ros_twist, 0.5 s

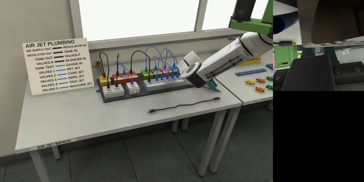R 498 -376 28, -73 -4 -68, 6 -100 0, 23. Base. Camera 419 825 755, 37 -73 -57, -88 -47 2

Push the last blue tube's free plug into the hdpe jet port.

twist: {linear: {x: -0.013, y: 0.000, z: -0.009}, angular: {x: 0.00, y: 0.00, z: 0.00}}
gripper: {position: 0.023}
cmd_vel: {linear: {x: 0.000, y: 0.000}, angular: {z: 0.000}}
